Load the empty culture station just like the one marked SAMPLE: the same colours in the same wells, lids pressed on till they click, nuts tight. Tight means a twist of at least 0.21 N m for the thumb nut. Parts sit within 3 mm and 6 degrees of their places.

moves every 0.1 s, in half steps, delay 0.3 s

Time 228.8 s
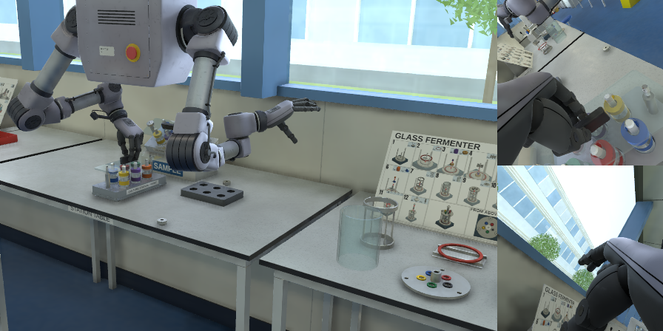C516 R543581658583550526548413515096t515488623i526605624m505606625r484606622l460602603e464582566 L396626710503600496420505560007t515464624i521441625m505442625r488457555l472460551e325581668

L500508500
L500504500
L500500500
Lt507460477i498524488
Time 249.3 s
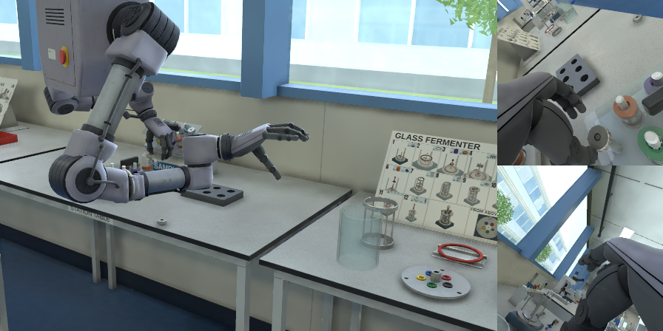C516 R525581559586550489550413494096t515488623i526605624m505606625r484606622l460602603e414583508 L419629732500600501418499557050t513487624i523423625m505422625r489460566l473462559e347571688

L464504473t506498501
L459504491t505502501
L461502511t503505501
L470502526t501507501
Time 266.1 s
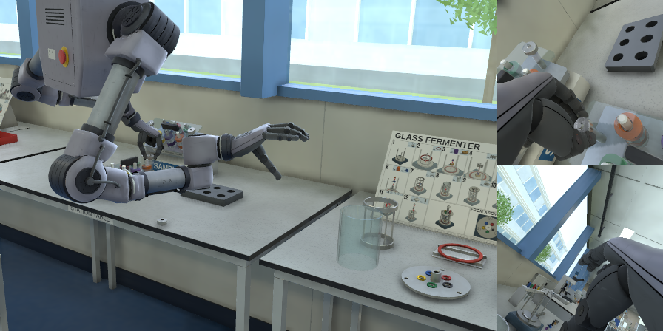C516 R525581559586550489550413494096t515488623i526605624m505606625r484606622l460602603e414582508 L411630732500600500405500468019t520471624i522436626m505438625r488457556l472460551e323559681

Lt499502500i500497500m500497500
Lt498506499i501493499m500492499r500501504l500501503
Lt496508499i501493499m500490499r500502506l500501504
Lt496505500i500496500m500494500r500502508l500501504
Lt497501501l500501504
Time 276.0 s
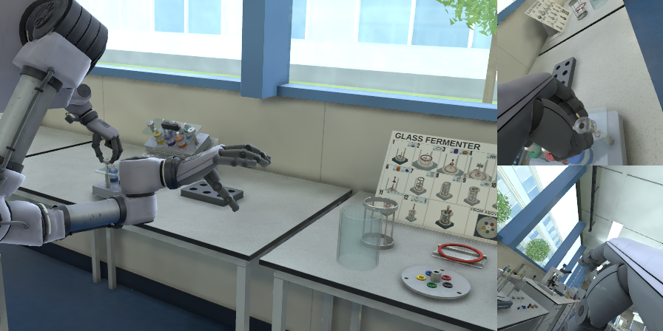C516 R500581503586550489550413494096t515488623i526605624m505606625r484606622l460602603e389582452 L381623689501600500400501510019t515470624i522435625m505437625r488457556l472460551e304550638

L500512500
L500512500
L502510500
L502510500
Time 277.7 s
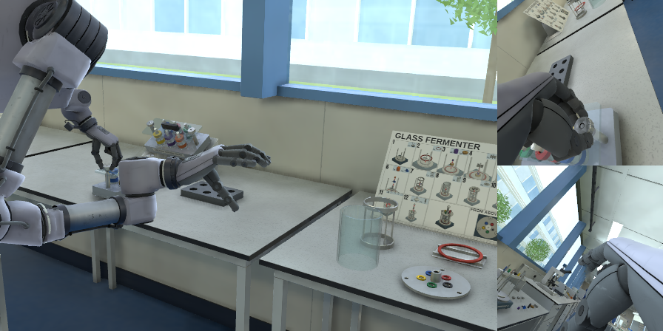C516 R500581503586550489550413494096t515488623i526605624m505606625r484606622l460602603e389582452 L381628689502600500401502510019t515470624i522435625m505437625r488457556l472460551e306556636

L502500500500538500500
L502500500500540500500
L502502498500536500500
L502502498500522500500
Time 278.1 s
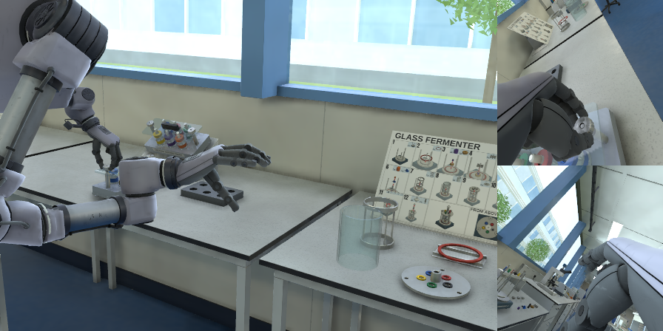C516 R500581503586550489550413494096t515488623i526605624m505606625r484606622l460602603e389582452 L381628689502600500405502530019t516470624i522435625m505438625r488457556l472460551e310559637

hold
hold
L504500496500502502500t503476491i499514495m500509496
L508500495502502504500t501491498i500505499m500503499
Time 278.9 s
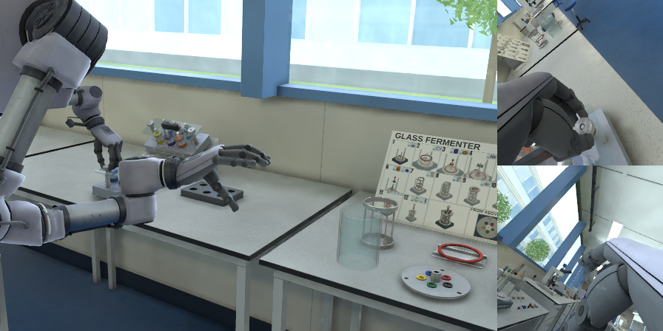C516 R500581503586550489550413494096t515488623i526605624m505606625r484606622l460602603e389583452 L382628688500600500413500550021t516473624i522436625m505438624r488457556l472460551e319564638

L540502503t500492498i500496500m500496500
L541502491t501493498i501493500m500493500r500501503l500501502
L532502474t502497498i501491500m500490500r500502506l500501504
L516502465t503502499i501491500m500490501r500503507l501502505
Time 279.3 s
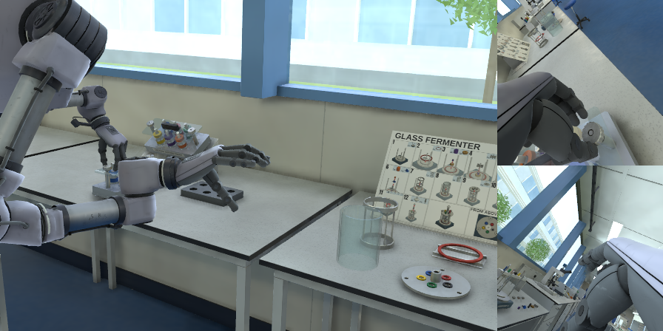C516 R500581503586550489550413494096t515488623i526605624m505606625r484606622l460602603e389582452 L386628689499600500413499550034t515483625i522433625m505436624r488457556l472460551e323567638

L498502464t503504500i500495500r500501506l500501505
L482500467t503505501i500499501r500500504l500501504
L469502478t503505501
L461502491t502506501i500501500r500500502
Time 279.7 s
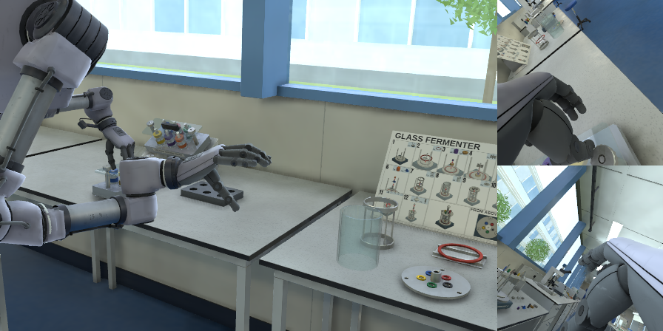C516 R500581503586550489550413494096t515488623i526605624m505606625r484606622l460602603e389583452 L393628684500600500414500550040t514479623i523423625m505425625r489460562l473462556e326570636

L463500511t501507501l500500501
L470500526t500508501
L486500535t498508501
L500500536t497506500
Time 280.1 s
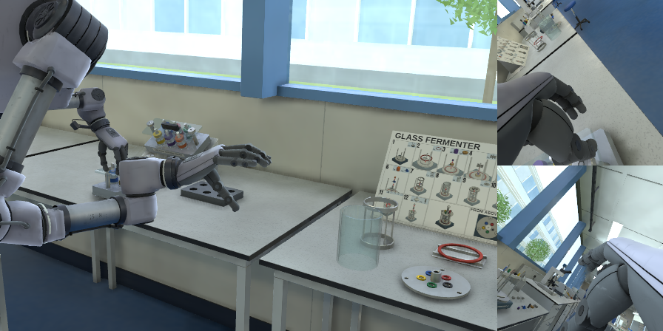C516 R500581502586550489550413494096t515488623i526605624m505606625r484606622l460602603e389582452 L387628680500600500413500550042t517480624i523423626m505423625r489460566l473463559e317566635

L514500531t496503500
L525500522t496500500
L532500508t498498500
L534500494t499495500
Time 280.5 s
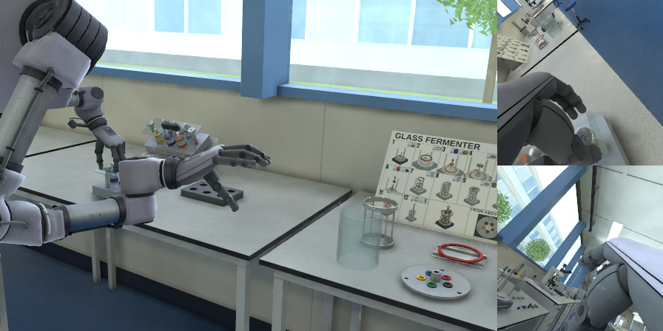C516 R500581503586550489550413494096t515488623i526605624m505606625r484606622l460602603e389582452 L385628687500600500413500550051t517489625i523423625m505423625r489460566l473463560e319565637

L527500480t500495500
L518500467t501493500
L503502462t503492500
L485504463t506492500
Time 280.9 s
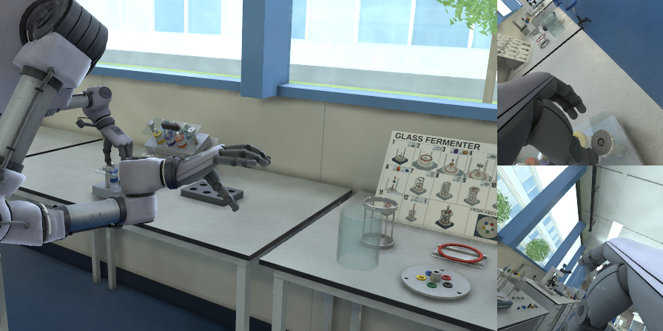C516 R500581503586550489550413494096t515488623i526605624m505606625r484606622l460602603e389583452 L391628688500600500413500550052t512490624i523423625m505423625r489460566l473463560e326569637

L468504476498498502500t507496500
L461502491t506500500
L463500509t503504500
L472500524t501506500
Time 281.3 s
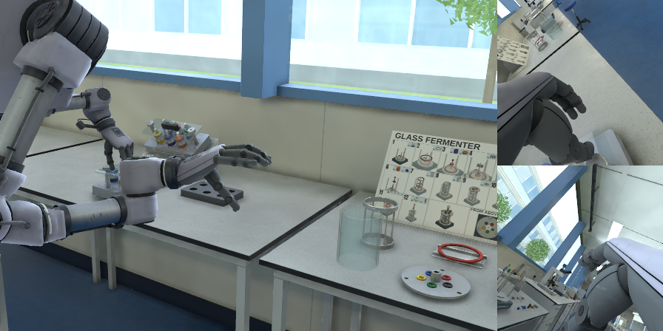C516 R500581503586550489550413494096t515488623i526605624m505606625r484606622l460602603e389582452 L391628681500600500414500550041t513479624i523423625m505423625r489460566l473463560e322569635

L484500535t498508501
L495498540t496510501
L514498535t493509501
L528498524t492504500
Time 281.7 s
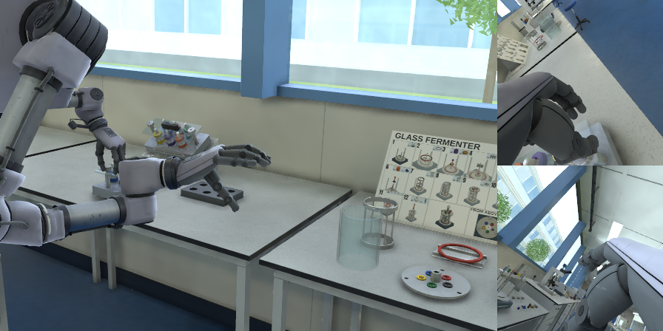C516 R500581502586550489550413494096t515488623i526605624m505606625r484606622l460602603e389582452 L385628682500600499413500550038t520476623i523423625m505423625r489460566l473463560e317565636

L536500506t494499500
L535502492t496497500
L527502480t499496500
L516500469t501494500
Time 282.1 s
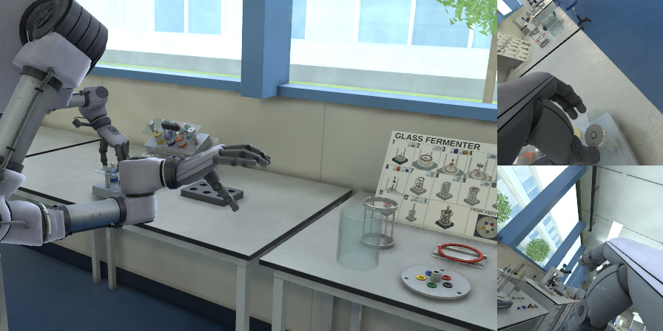C516 R500581503586550489550413494096t515488623i526605624m505606625r484606622l460602603e389582452 L388628689500600499413500549052t515490625i523423625m505423625r489460566l473463560e324567638

L498500464t502495500
L482500465t504496500
L466502476t505498500
L459502491t506502500
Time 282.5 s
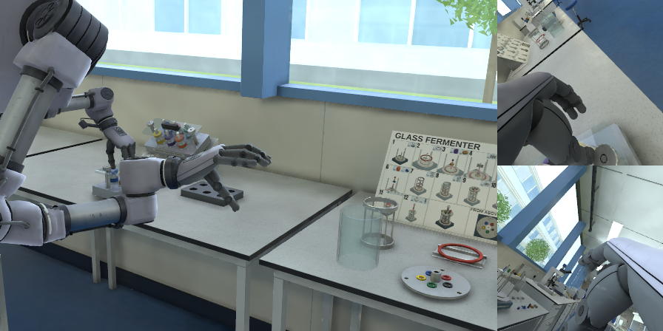C516 R500581503586550489550413494096t515488623i526605624m505606625r484606622l460602603e389583452 L393628684500600500413500550048t510485624i523423625m505423625r489460566l473463560e327570636

L461502509
L468502524t502508501
L482500533t499509501
L498500536t497509501
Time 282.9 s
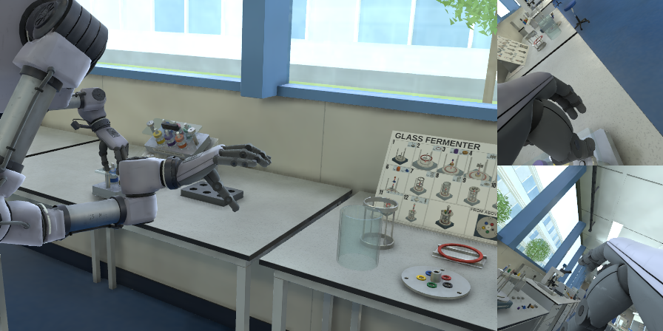C516 R500581502586550489550413494096t515488623i526605624m505606625r484606622l460602603e389582452 L387628680499600500413500550039t516477623i523423625m505423625r489460566l473463560e318567635

L514500533t496507500
L526500526t495503500
L533500510t496499500
L536502494t497496500
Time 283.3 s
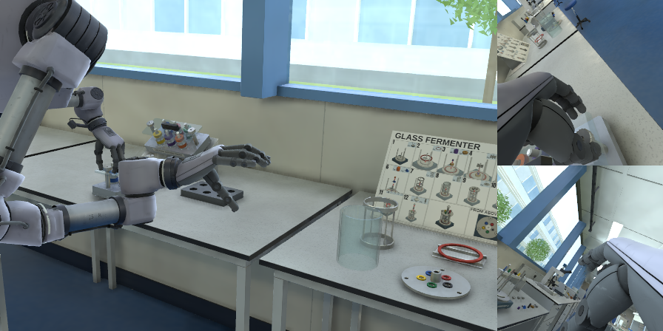C516 R500581503586550489550413494096t515488623i526605624m505606625r484606622l460602603e389582452 L384629686499600499413500549049t519487625i523423625m505423625r489460566l473463560e318565637

L529502480t499495500
L520500469t501492500
L500502464t504491500
L485502461t506492500
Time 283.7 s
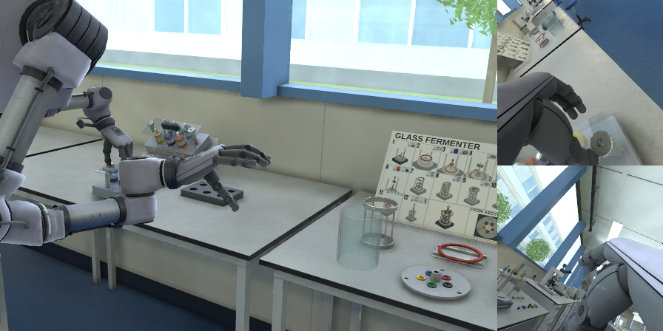C516 R500581503586550489550413494096t515488623i526605624m505606625r484606622l460602603e389583452 L391629688499600499413500550053t512491624i523423625m505423625r489460566l473463560e327569637

L468502474t507496500
L459502491t506501500
L463500511t503502500
L472500524t501505501
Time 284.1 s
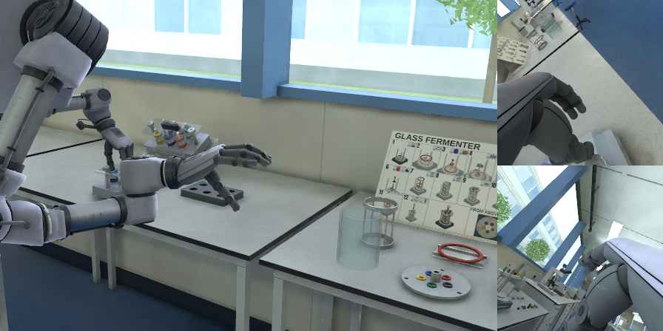C516 R501581503586550489550413494096t515488623i526605624m505606625r484606622l460602603e389582452 L391629681500600500413500550042t513480624i523423625m505423625r489460566l473463560e322569635

L488500531t499505501
L498500534t497506501
L504498526t494505500
L505498512t493502500
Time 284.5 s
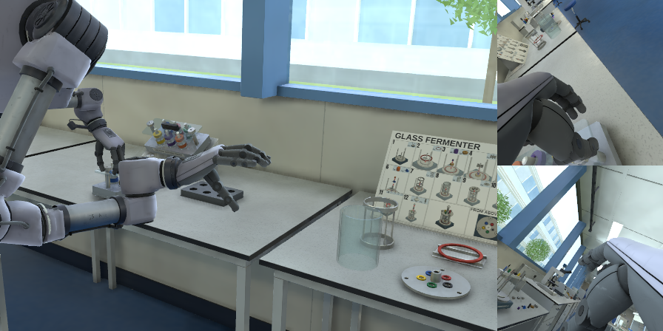C516 R500581503586550489550413494096t515488623i526605624m505606625r484606622l460602603e389582452 L384629683499600499413500549042t520480624i523423625m505423625r489460566l473463560e316565635

Lt494500499
Lt496498499
L504500500t498497499
L514500507t500496500
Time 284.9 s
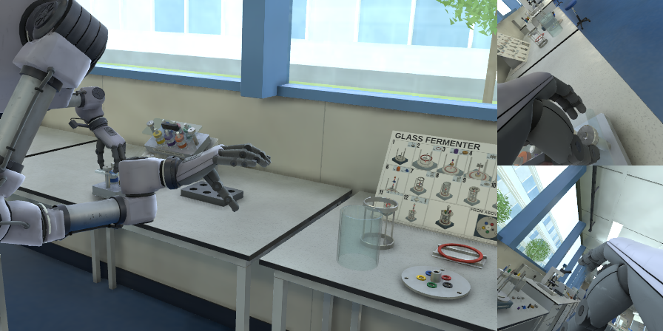C516 R500581503586550489550413494096t515488623i526605624m505606625r484606622l460602603e389582452 L384629687500600499413500549050t515487625i523423625m505423625r489460566l473463560e320566637

L525502512t501495500
L534502506502500498500
L537500492t501493500
L528500476500500500500t502492500
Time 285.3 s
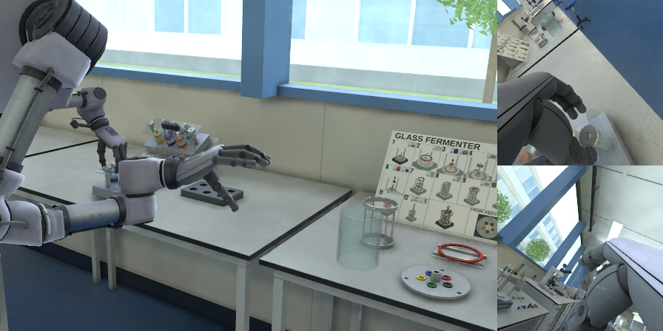C516 R500581503586550489550413494096t515488623i526605624m505606625r484606622l460602603e389582452 L386629688499600500413500550050t513488624i523423625m505423625r489460566l473463560e322566637

L518500467t503492500
L501502462t505493500
L482502465
L467500478t502501500
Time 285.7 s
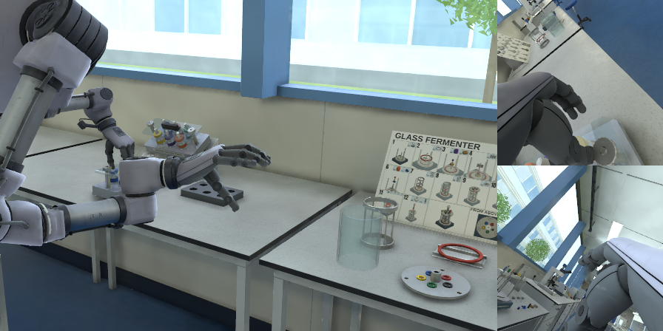C516 R500581503586550489550413494096t515488623i526605624m505606625r484606622l460602603e389583452 L393629686500600500413500550046t511484624i523423625m505423625r489460566l473463560e327570636

L464500496t500504500
L467500512t499505500
L472500524t498507501
L488498533t497507501
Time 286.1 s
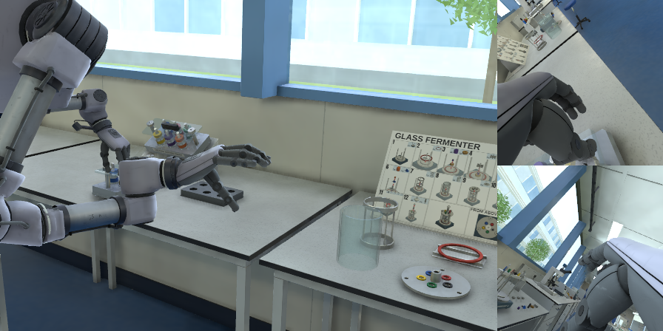C516 R500581503586550489550413494096t515488623i526605624m505606625r484606622l460602603e389582452 L389629680500600500413500550040t516478624i523423625m505423625r489460566l473463560e319568634

L501498538
L518496535t495505500
L530496526t495501499
L535498510t496498499
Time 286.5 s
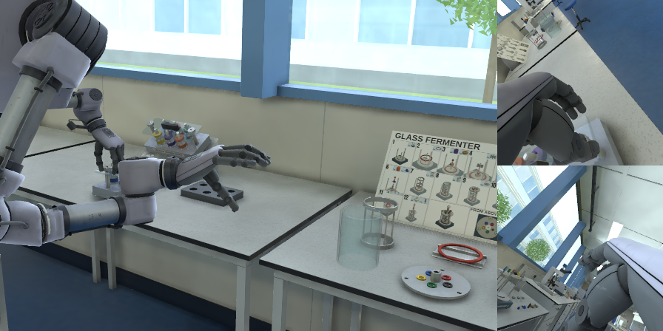C516 R500581502586550489550413494096t515488623i526605624m505606625r484606622l460602603e389582452 L384629684500600500413500549046t518484625i523423625m505423625r489460566l473463560e317565636

L532500494t498497499
L524500478t500496500
L516500467t502496500
L501502462t504495500
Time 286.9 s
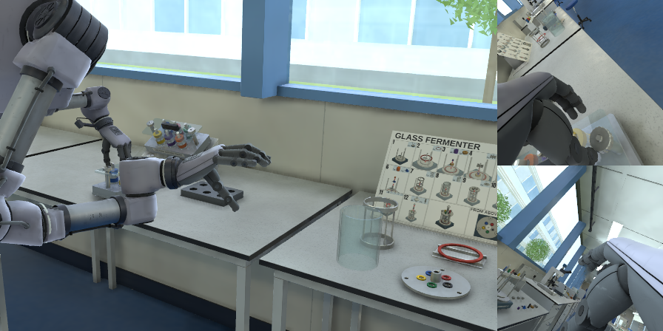C516 R500581503586550489550413494096t515488623i526605624m505606625r484606622l460602603e389583452 L390629689500600500413500549050t512488624i523423625m505423625r489460566l473463560e325568637

L484504465t505496500
L468506476t507498501
L459504491t506502501
L461504509t505505501
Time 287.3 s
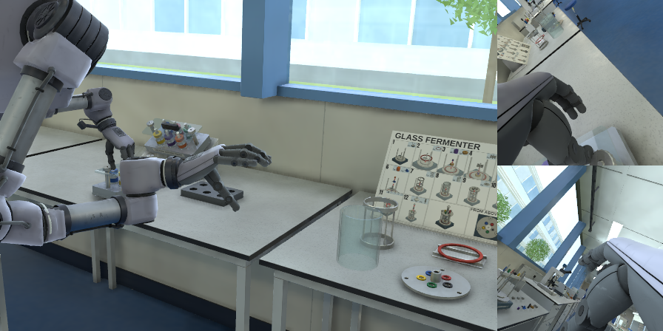C516 R501581503586550489549413494096t515488623i526605624m505606625r484606622l460602603e389583452 L392628683500600501413500550044t510482623i523423625m505423625r489460566l473463560e324570635

L470502524t502508501
L484500533t499509501
L498498534t497507501
L505498520t497504500
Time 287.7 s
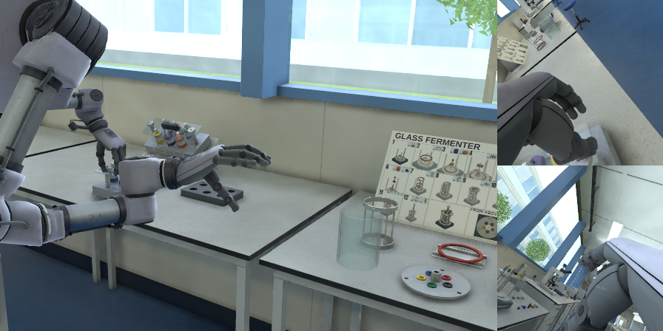C516 R500581503586550489550413494096t515488623i526605624m505606625r484606622l460602603e389582452 L385629681500600500413500550040t519478624i523423625m505423625r489460566l473463560e316565635

L503500508t497501500
Lt497499499
L500500500t498498500
L504500502t499497500
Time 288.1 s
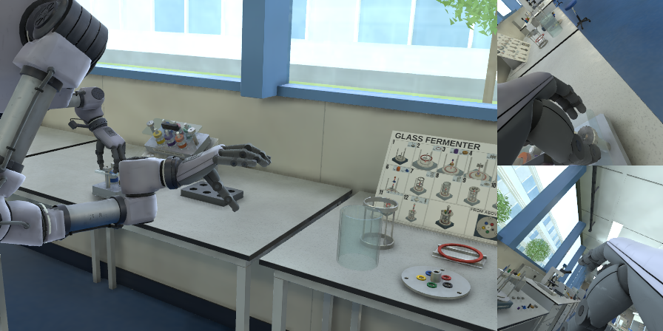C516 R500581503586550489550413494096t515488623i526605624m505606625r484606622l460602603e389582452 L384629687500600500413500549050t517488625i523423625m505423625r489460566l473463560e319565637

L513500509t500496500
L523500514
L534500506t499494499
L537500492t500494499
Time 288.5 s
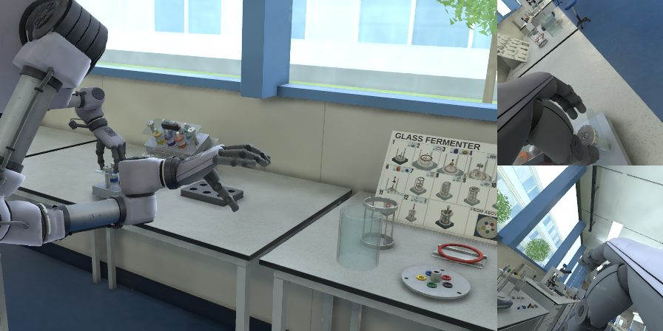C516 R500581503586550489550413494096t515488623i526605624m505606625r484606622l460602603e389582452 L385629687500600500413500549049t515487625i523423625m505423625r489460566l473463560e320566637

L528500476t500492499
L516500465t502492499
L501502462t504492500
L486502465t506495500
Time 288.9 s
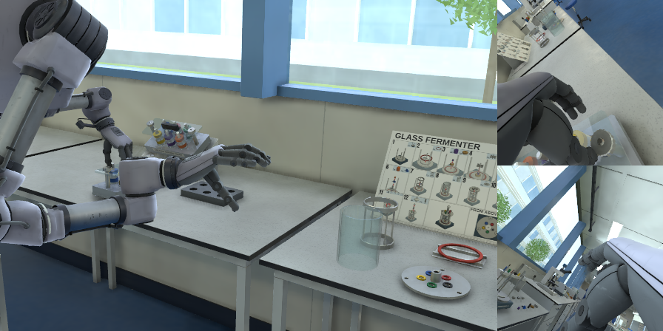C516 R500581503586550489550413494096t515488623i526605624m505606625r484606622l460602603e389583452 L391629688500600500413500550049t512487624i523423625m505423625r489460566l473463560e326569637

L472502476t505500501
L466500492t502503501
L467500510t500505501
L472500522t499505500
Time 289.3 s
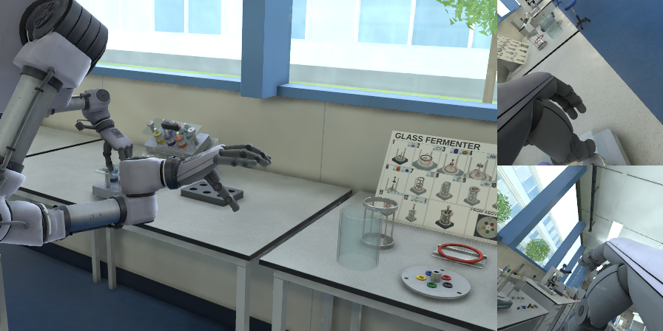C516 R500581502586550489550413494096t515488623i526605624m505606625r484606622l460602603e389582452 L391629681500600500413500550040t516478624i523423625m505423625r489460566l473463560e322569634

L484500533t497508500
L498498536t496509500
L516498533t494507500
L528498526t493503500
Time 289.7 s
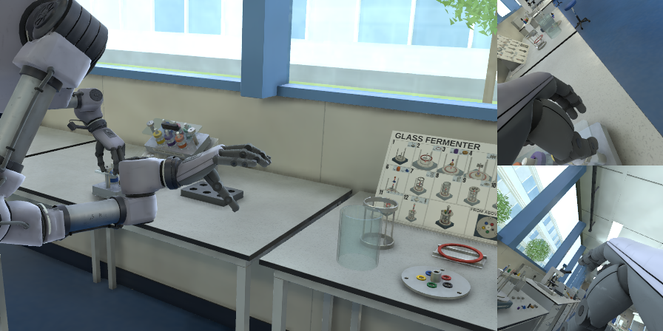C516 R500581502586550489550413494096t515488623i526605624m505606625r484606622l460602603e389582452 L384629682500600500413500549041t519478624i523423625m505423625r489460566l473463560e316565635

L535500510t494499500
L534500494t497497500
L525500480t500495500
L518500471t502495500
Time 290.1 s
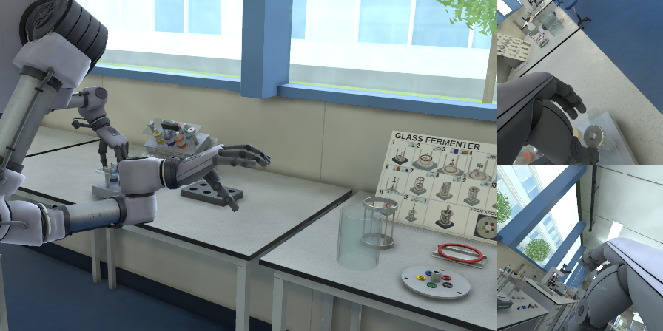C516 R500581503586550489550413494096t515488623i526605624m505606625r484606622l460602603e389582452 L387629689500600500413500549052t513489624i523423625m505423625r489460566l473463560e323567637

L516502469t504494500
L514502473t505496500
L496502472t505498501
L474500470t502500500
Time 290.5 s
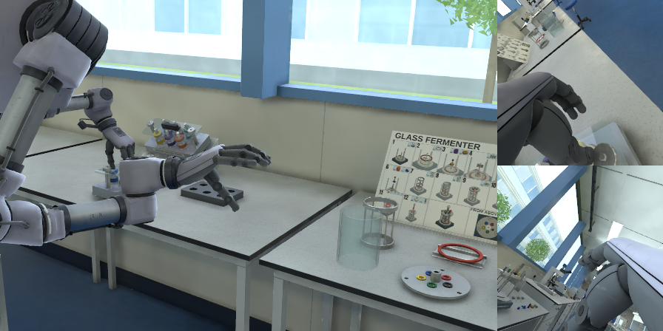C516 R500581503586550489550413494096t515488623i526605624m505606625r484606622l460602603e389583452 L393629685500600500413500550048t510486624i523423625m505423625r489460566l473463560e326570636

L457498479
L452498495t500501500
L457500517
L464500534
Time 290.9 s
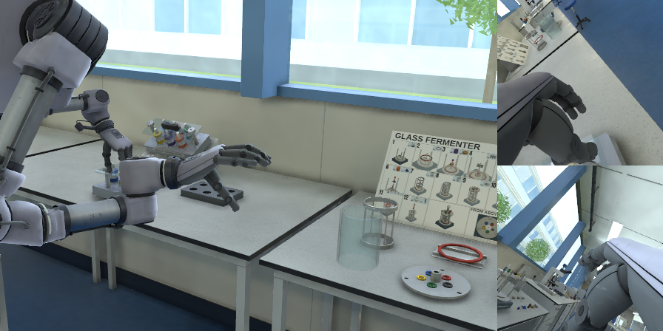C516 R500581503586550489550413494096t515488623i526605624m505606625r484606622l460602603e389582452 L390629678500600500413500550045t515483624i523423625m505423625r489460566l473463560e320569633

L481502545
L495502546
L500502532
L497500514500494500500
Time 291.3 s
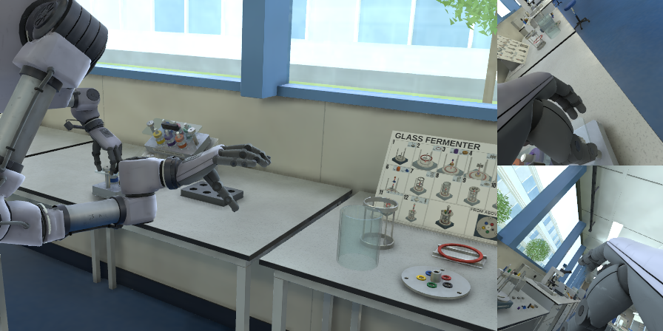C516 R500581503586550489550413494096t515488623i526605624m505606625r484606622l460602603e389582452 L382629683500600500413500549046t515484624i523423625m505423625r489460566l473463560e313563636

L494500502500458502500
L496500500502422502500
L498500498502408500500
L500500498500410498500
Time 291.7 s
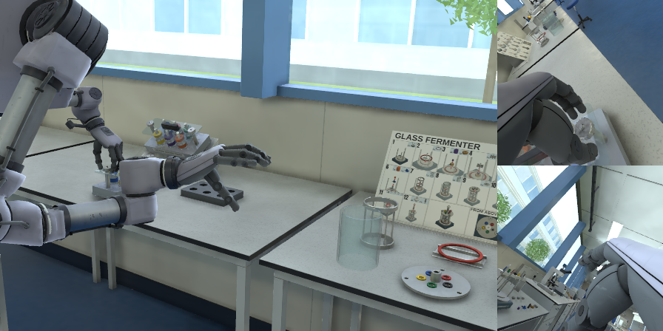C516 R500581503586550489550413494096t515488623i526605624m505606625r484606622l460602603e389582452 L382629689500600500411500545046t515484624i523423625m505423625r489460566l473463560e318564638

L504500498500414498500
L504498498502416498500
L504498496502414496500
L504500496502408498500
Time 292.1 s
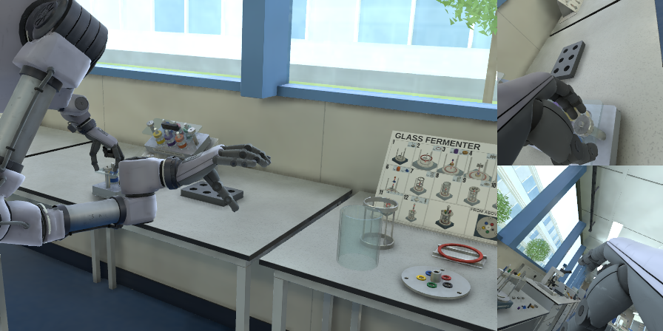C516 R500581503586550489550413494096t515488623i526605624m505606625r484606622l460602603e389582452 L381629689498600499402498482046t515484624i523423625m505423625r489460566l473463560e303556634

L504500498502400498500
L504500500502398500500
L502498500502398500500
L502498500502396500500
